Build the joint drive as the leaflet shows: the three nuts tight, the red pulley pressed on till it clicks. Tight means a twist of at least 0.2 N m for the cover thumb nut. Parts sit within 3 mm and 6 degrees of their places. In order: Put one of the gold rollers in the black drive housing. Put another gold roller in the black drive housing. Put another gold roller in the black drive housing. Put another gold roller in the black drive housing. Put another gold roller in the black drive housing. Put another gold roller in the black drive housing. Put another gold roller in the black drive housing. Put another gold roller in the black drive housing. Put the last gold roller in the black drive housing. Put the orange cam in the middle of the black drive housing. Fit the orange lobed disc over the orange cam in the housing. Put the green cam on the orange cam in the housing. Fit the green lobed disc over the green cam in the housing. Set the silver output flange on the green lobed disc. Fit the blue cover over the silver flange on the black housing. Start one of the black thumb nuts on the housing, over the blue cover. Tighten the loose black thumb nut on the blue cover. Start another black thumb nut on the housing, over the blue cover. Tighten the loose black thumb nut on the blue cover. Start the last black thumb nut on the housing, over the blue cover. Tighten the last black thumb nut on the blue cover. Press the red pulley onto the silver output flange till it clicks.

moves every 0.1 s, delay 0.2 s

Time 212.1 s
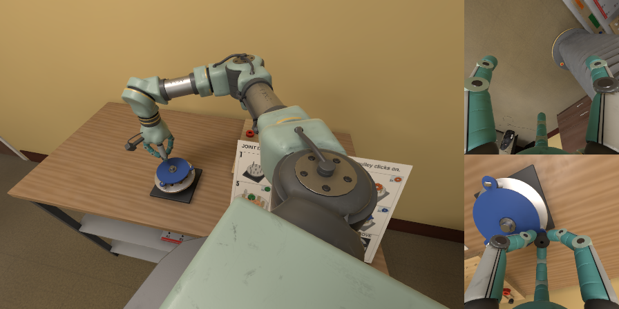C549 R442632365500600500454500589020t500482646i516509646m485509646e512561367 L397562208500600500552500585142t500582647i571459647m429459647e392533144 E442548

Re492479500
Re491478499
Re490477498 Le499499501
Re488477497
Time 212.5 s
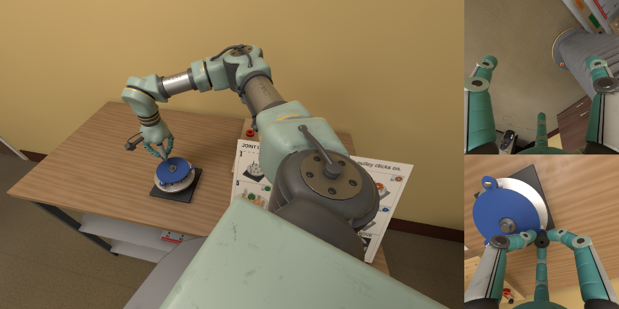C549 R442632365500600500454500589020t500482646i516509646m485509646e510554367 L397562208500600500552500585142t500582647i571459647m429459647e393532144 E442548

Re487478496
Re488480496
Re487478495
Re487481495
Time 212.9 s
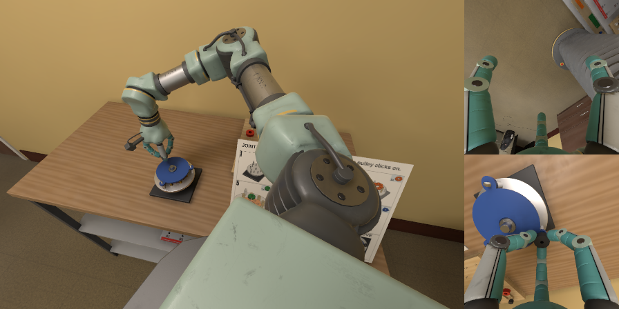C549 R442631365500600500454500589020t500482646i516509646m485509646e507545366 L397562208500600500552500585142t500582647i571459647m429459647e393532144 E442548

hold
hold
hold
R501501500
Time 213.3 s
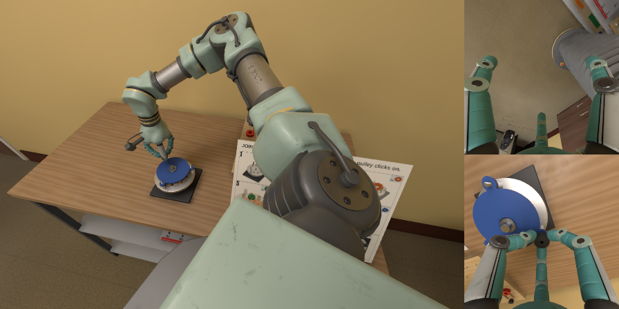C549 R442632365500600500454500589020t500482646i516509646m485509646e505540364 L397562208500600500552500585142t500582647i571459647m429459647e393532144 E442548

R501503499500504500500
R501503499500523500500e498510501
R501500499500544500500
R501500500500559500500
R501500500500564500500
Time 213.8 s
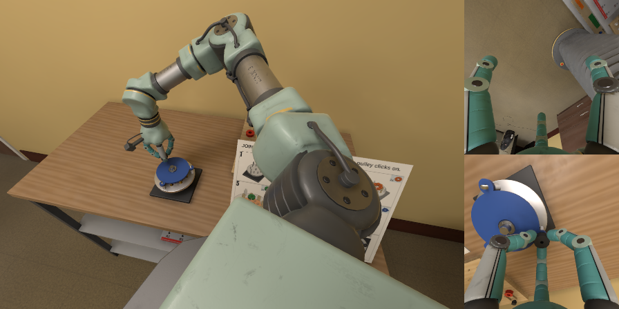C549 R442633365500600500470500595020t500482646i516509646m485509646e506542365 L397562208500600500552500585142t500582647i571459647m429459647e393532144 E442548

R501500500500564500500
R501500500500564500500
R501500500500564500500
R501500500500564500500
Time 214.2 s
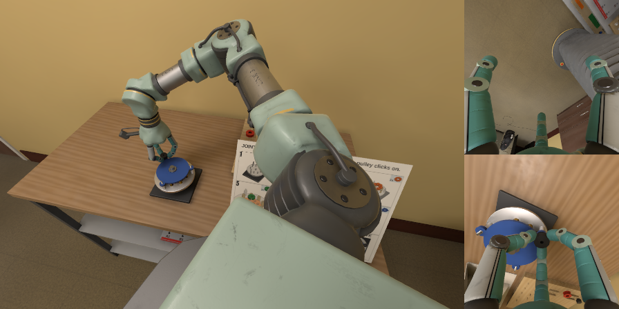C549 R442633365500600500547500588020t500482646i516509646m485509646e506545365 L397562208500600500552500585142t500582647i571459647m429459647e392532144 E442548

R501500500500564500500t500507497i490497496
R501500500501564500500
R501500500501565500500
R501500500500565500500
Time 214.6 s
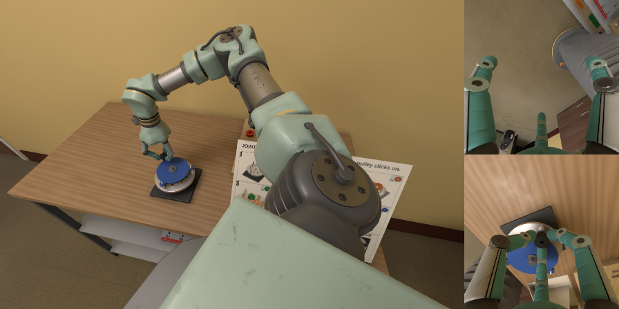C549 R441633365500600500597500526020t500482646i516509646m485509646e507547366 L397562208500600500552500585142t500582647i571459647m429459647e392533144 E442548

R501499500500564501500
R502500500500564500500
R502500500500564500500
R501500500500564500500e500506500
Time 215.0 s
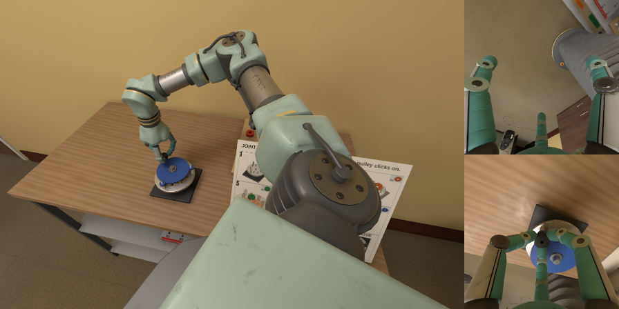C549 R441633365500600500585500447020t500482646i516509646m485509646e508550366 L397562208500600500552500585142t500582647i571459647m429459647e392532144 E442548

R502500500500564500500
R502499500500564500500
R502500500500564500500
R502499500500564500500
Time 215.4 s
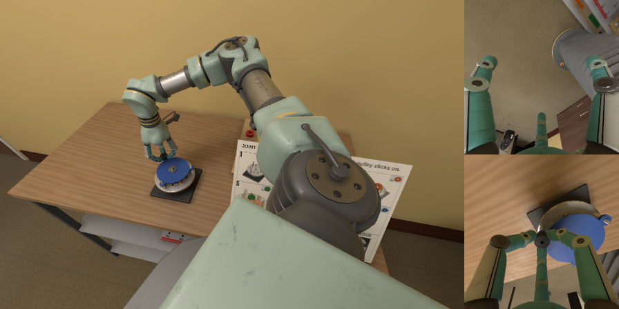C549 R442633365500600500519500402020t500482646i516509646m485509646e509552366 L397562208500600500552500585142t500582647i571459647m429459647e392533144 E442548

R502499500500564500500i489498496
R502500500500564500500e500505500
R501499499500564500500
R501499499500564500500
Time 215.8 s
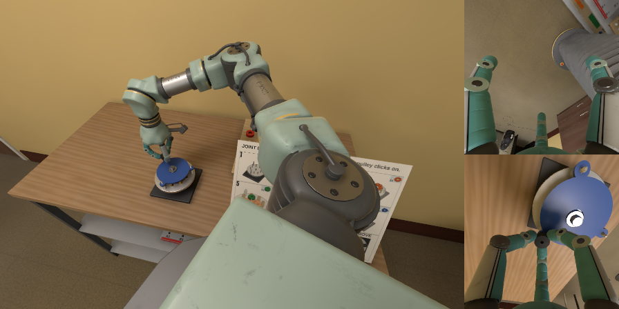C549 R442633365500600500441500419020t500483646i516510646m485509646e510555367 L397563208500600500552500585142t500582647i571459647m429459647e393533144 E442548

R501499499500564500500
R501500499500561500500
R501499499500542500500
hold
